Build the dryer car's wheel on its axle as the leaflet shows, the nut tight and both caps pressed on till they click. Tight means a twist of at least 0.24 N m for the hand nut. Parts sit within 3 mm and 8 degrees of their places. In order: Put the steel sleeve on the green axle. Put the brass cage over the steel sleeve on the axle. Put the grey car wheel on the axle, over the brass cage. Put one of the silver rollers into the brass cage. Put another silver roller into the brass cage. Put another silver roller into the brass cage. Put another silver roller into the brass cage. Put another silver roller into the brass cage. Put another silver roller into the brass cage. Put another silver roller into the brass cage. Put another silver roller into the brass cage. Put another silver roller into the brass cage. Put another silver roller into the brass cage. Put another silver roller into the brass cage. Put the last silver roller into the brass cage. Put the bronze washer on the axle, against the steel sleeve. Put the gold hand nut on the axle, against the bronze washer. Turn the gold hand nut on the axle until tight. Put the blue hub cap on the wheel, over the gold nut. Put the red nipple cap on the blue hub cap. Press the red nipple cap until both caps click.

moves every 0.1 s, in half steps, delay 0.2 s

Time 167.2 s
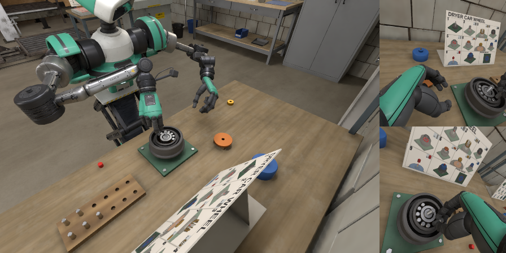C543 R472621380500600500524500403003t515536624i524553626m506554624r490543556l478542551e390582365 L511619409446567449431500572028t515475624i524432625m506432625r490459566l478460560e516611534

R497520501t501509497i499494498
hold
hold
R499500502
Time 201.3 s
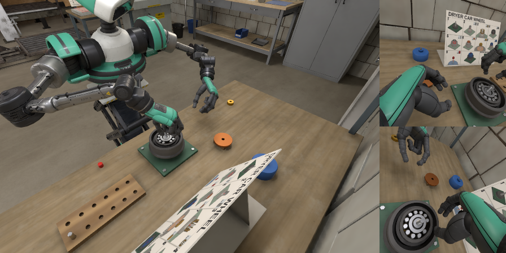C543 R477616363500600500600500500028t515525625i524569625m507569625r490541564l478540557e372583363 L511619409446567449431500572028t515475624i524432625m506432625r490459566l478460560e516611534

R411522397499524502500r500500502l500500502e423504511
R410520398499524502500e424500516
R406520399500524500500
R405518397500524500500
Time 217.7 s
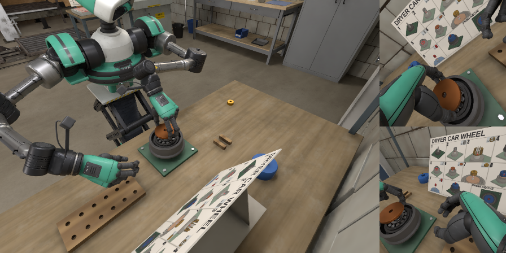C543 R454619338539567563585499448028t515525625i523568626m506568626r490541566l479539560e346591369 L478622377500600500431500572072t515499625i524412626m506411625r490458556l478459551e507593465

L499516502
hold
hold
Lt500488501i499506500m501507500r499499500
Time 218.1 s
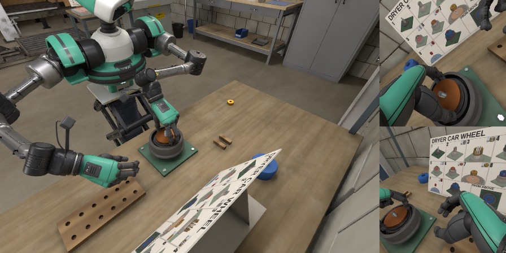C543 R454619338539567563585499448028t515525625i523568626m506568626r490541566l479539560e346591369 L478627377500600500431500572072t515499625i524412626m506411625r490458556l478459551e507595466

Lt500496500i499502500m500503500r500499500
Lt500501500i500499500m500499500r500501500
Lt500501500r500501500
Lt500501500i500498500m500498500
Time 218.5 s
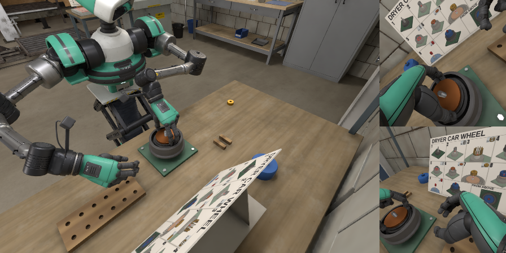C543 R454619339539567563585499448028t515525625i523568626m506568626r490541566l479539560e346591369 L478627377500600500431500572074t515500625i524411626m506410625r490458556l478459551e507595466

L500494500t500502500i500497500m500497500
L500480500t500505500i500494500m500494500r500500501l500500501
L503464503t500506500i500492500m500493500r500500503l500500503
L521456526500508500500t500503500r500501504l500501503
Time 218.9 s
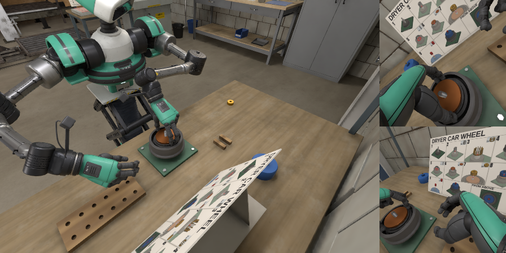C543 R454619339539567563585499448028t515525625i523568626m506568626r490541566l479539560e346591369 L478625377500600500431501572084t515505625i524406626m506405625r490458557l478459552e507595465

L545458550500518500500t500499500r500501507l501502505e547484557
L570480578500526500500t500498500m500499500l501501503e566496598
L585504596500532500500r500500504l500500503e568510630
L595520605502536501500r500500502l500500502e559516653
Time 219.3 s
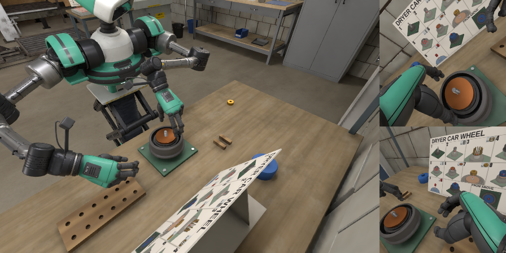C543 R454619338539567563585499448028t515525625i523568626m506568626r490541566l479539560e346591369 L486618385501600499439501579089t515505625i524401626m506402625r490460563l479460556e515592476

L597520606502538501500r500500502e543510658
L595520605502536501500e526502659
L595522605502536501500l500500501e509494658
L596522601500536500500
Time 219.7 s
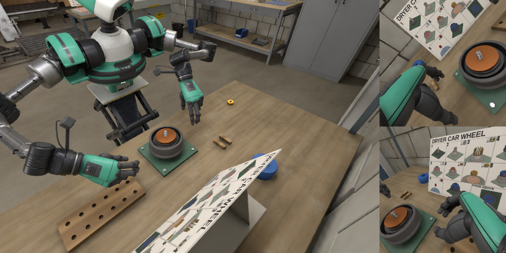C543 R455619339539567563585499448028t515525625i523568626m506568626r490541566l479539560e346591369 L505622406501600500461501592089t515505625i524401626m506401625r490460566l478460558e525594507

L599518598500536500500
L597518600500536500500l501501501
L595518599502536501500
L592520600502536501500
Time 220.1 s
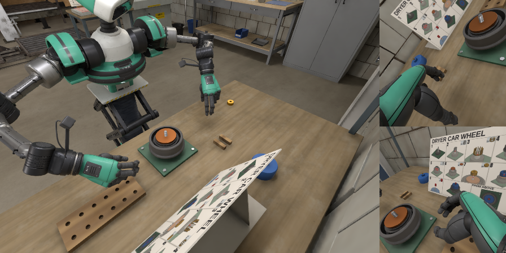C543 R454619339539567563585499448028t515525625i523568626m506568626r490541566l479539560e346591369 L524627427501600499485501599089t515505625i524401626m506401625r490459566l478461559e522591535

L592520600500536500500
L594520601500536500500
L593522598500536500500
L581526584500532500500
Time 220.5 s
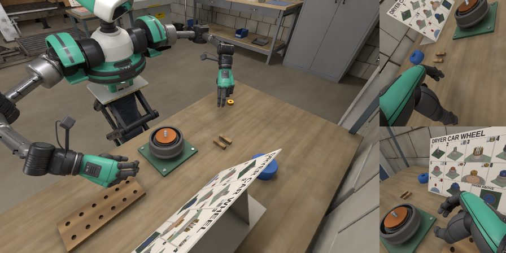C543 R454619339539567563585499448028t515525625i523568626m506568626r490541566l479539560e346591369 L546631450500600499513500599089t515505625i524401626m506401625r490460566l479461560e517586548

L563532566500526500500
L538536539502516501500
L517538518
L503526505
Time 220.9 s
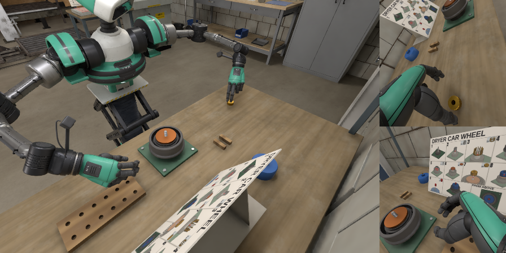C543 R455619339539567563585499448028t515525625i523568626m506568626r490541566l479539560e346591369 L557637461500600499528501596089t515505625i524401626m506401625r490460566l479461560e516587550

hold
hold
hold
L501516498t500498500i500502500m500503500
L501532496t500492500i500508500m500508500
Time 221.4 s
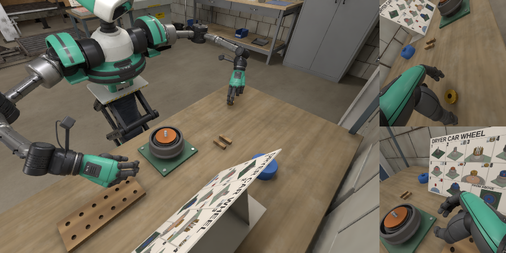C543 R454619339539567563585499448028t515525625i523568626m506568626r490541566l479539560e346591369 L557640462500600500528500596089t515505625i524401626m506401625r490460566l479461560e516587549

L501540498t500489500i500511500m500512500
L500536500t500490500i500511500m500512500
L498522499t500490500i500510500m500506500
Lt500497500i500504500m500505500
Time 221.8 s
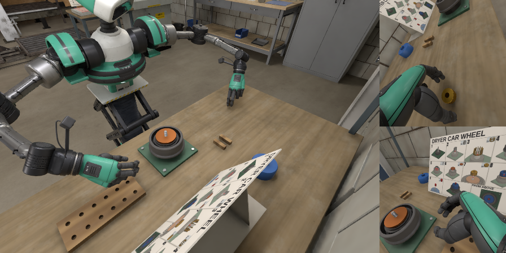C543 R454619339539567563585499448028t515525625i523568626m506568626r490541566l479539560e346591369 L557646461500600500528500596070t515496625i524411626m506411625r490460566l479461560e516589549

Lt500497500i500503500m500504500
Lt500498500m500503500
hold
Li500502500m500502500
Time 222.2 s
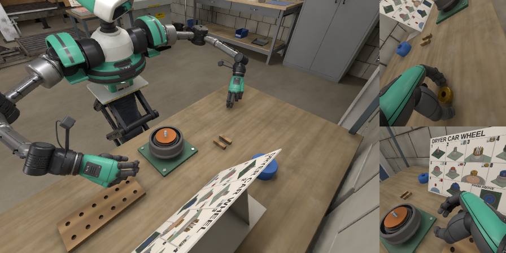C543 R454619339539567563585499448028t515525625i523568626m506568626r490541566l479539560e346591369 L557648461500600500528500596056t515489625i524418626m506418625r490460566l479461560e516590548

Li500502500
Lt500496500i500505500m500505500
Li500505500m500505500
Lt500496500i500505500m500505500
Lt500496500i500506500m500505500
Lt500496500i500506500m500505500
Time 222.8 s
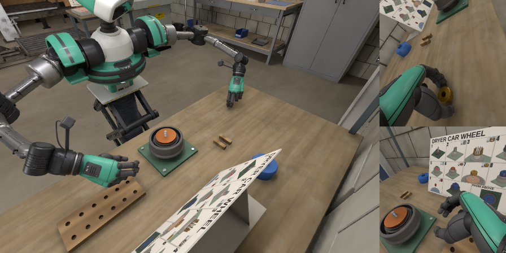C543 R454619339539567563585499448028t515525625i523568626m506568626r490541566l479539560e346591369 L557648461500600500528500596046t515485625i524424626m506424625r490460566l479461560e516590548

Lt500495500i500506500m500505500
Lt500495500i500506500m500505500
Lt500495500i500506500m500505500
Lt500495500i500506500m500505500
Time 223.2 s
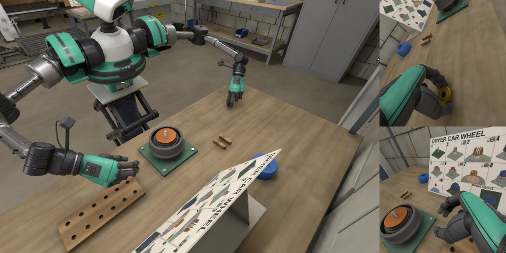C543 R454619339539567563585499448028t515525625i523568626m506568626r490541566l479539560e346591369 L557648461500600500528500596036t515481625i524430626m506430625r490460566l479461560e516590548

Lt500498499i500502499m500501499
Lt500490498i499505498m500504498r500500499l500500499
Lt501482495i498508497m500507497r500500497l500500497
Lt502477494i498511497m500510497l501500497
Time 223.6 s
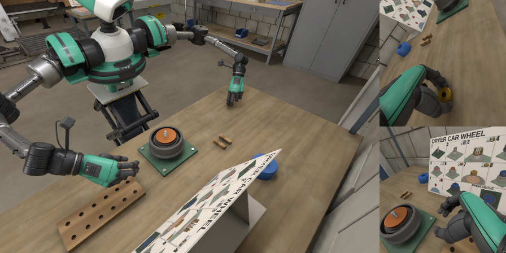C543 R454619339539567563585499448028t515525625i523568626m506568626r490541566l479539560e346591369 L557648461500600500528500596031t515479625i524434626m506432625r490460566l479461560e516590548

Lm500510496r500500497
Lm500511496r500500497l501499497
hold
Lr500500497
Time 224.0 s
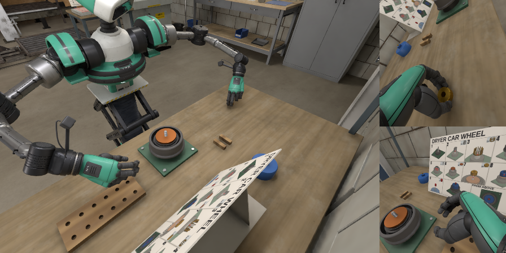C543 R454619339539567563585499448028t515525625i523568626m506568626r490541566l479539560e346591369 L557648461500600500528500596028t515477624i524435625m506433625r490460563l479461557e516590548

Lr500500497l500500498
R501498504 L500496500
R508494521500504500500 L498480499r500499497l500500498
R517490545500506500500 L495460496
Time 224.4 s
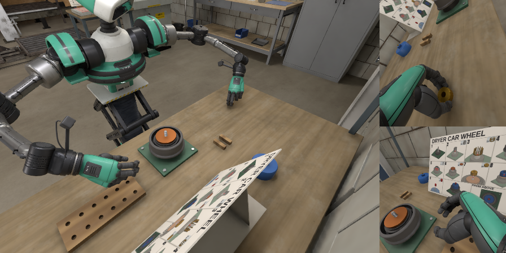C543 R455619339539567563585499448028t515525625i523568626m506568626r490541566l479539560e346591369 L557648461500600500528500596028t515477624i524435625m506433625r490460559l479460553e516590548

R529482576500510500500 L478444483500492500500
R538478600500514500500 L457438463500482500500t502478494r499499499l500499499
R542472612500518500500 L435444440500472500500
R540474607500516500500 L421452425500466500500
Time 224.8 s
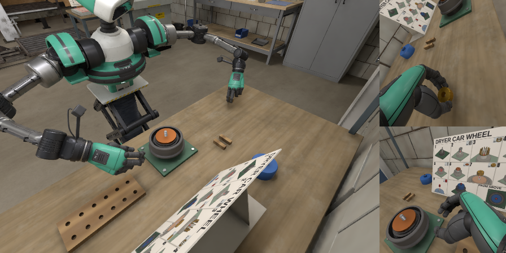C543 R461615355544567560581499441028t515525625i523568626m506568626r490541566l479539560e342589370 L551637456500600500520500598028t515477624i524435625m506433625r490459557l479460552e516587550

R532478584500512500500 L413458416498464499500r500499499l500499499e509498484
R522486557502508501500 L412458414498464499500e516504469
R509492530 L412460414500464500500e523510453
L409462415499462502500e528514438
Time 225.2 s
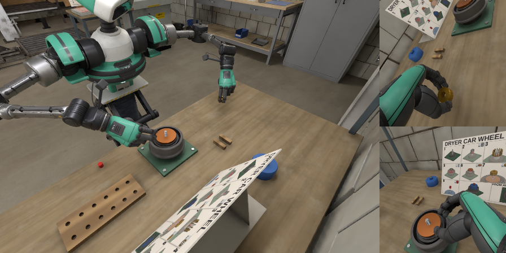C543 R467611369548567556576499435028t515525625i523568626m506568626r490541566l479539560e341587371 L537630442501600500499500600028t515477624i524435625m506433625r490458556l478459551e517587547

Re498494499 L411462417499462502500e530518419
L411460417500462500500
L408460419500462500500
L408460421498462499500
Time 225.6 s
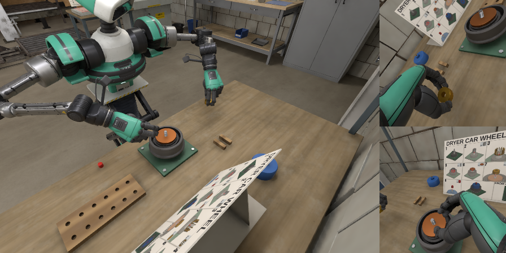C543 R467611371549567556576500435028t515525625i523568626m506568626r490541566l479539560e341586370 L516621423500600500470500595028t515477624i524435625m506433625r490458556l478458551e523590531

L415462425498464499500
L427464431500468500500
L445474447500476500500e493486403
L463482465500484500500
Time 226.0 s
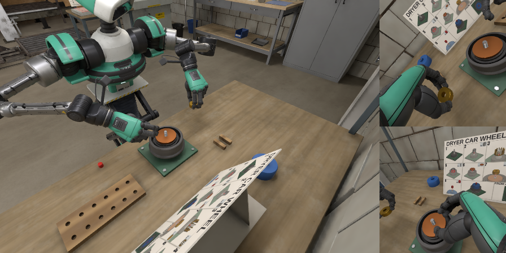C543 R467611371548567556576500435028t515525625i523568626m506568626r490541566l479539560e341586370 L500614408500600500448500586028t515477624i524435625m506433625r490458556l478458551e525592505

L479490485
L493494496
hold
hold
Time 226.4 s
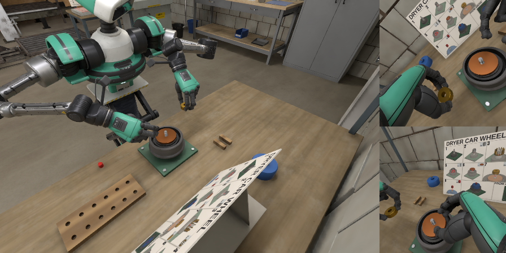C543 R467611371548567556576500435028t515525625i523568626m506568626r490541566l479539560e341586370 L496612405500600500444500583028t515477624i524435625m506433625r490458556l478458551e524590496

hold
B501501496
B503504484
B506507466
B509511450
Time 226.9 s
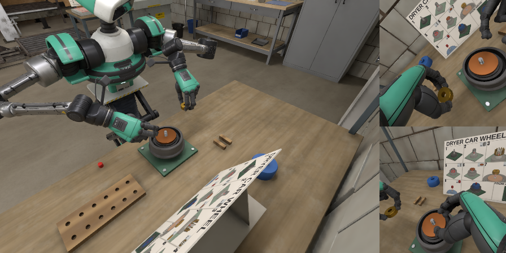C543 R466611370549567555575500434028t515525625i523568626m506568626r490541566l479539560e340586372 L496612403500600500446500584028t515477624i524435625m506433625r490458556l478458551e525590494

B511514438
B512516431
B513515429
B512515433
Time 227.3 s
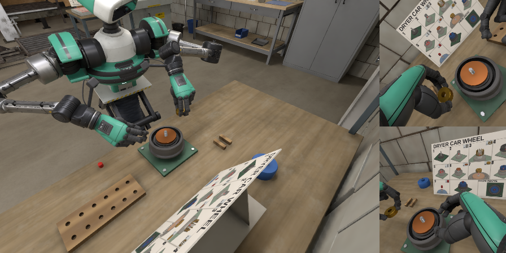C543 R456611363556567548565500424028t515525625i523568626m506568626r490541566l479539560e329586384 L490612392500600500458500591028t515477624i524435625m506433625r490458556l478458551e531590475

B510513442
B507510457
B505505475
hold
